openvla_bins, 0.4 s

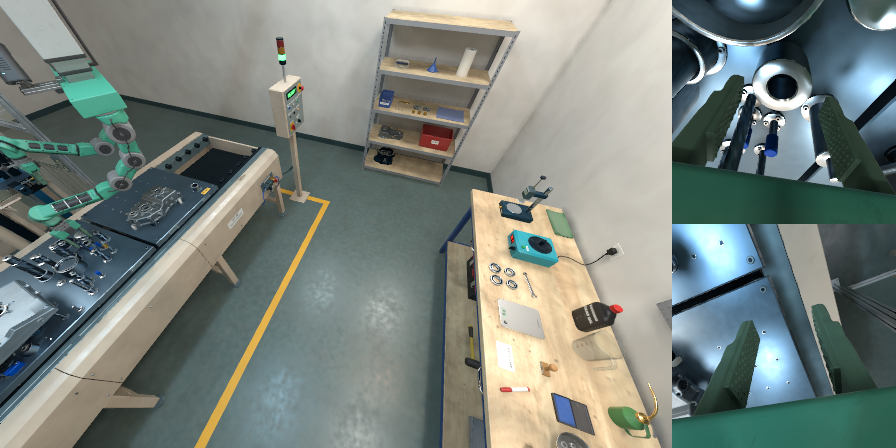R -1825 -258 1392, -10 73 68, -90 -35 25, 50. L -1554 105 1380, 9 65 76, 22 -75 62, 72. Base. Camera 1299, 3 -63 -78

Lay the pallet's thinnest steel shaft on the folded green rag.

128 128 128 128 128 128 123 127 142 143 128 128 128 177 128 128 128
